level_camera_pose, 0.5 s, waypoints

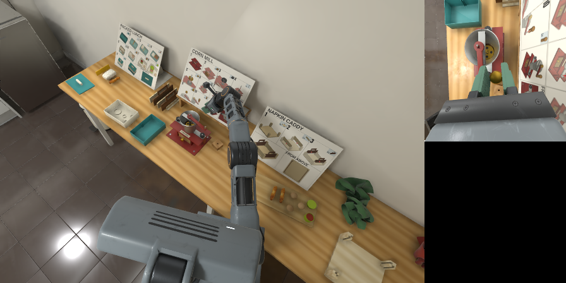R 18 862 739, -55 79 27, 48 3 88, 25. Base. Camera 1121, 5 85 53, 100 -5 0
R504716435445579527548503588025 B500500500

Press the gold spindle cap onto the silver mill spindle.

R493718435441576527543501590001
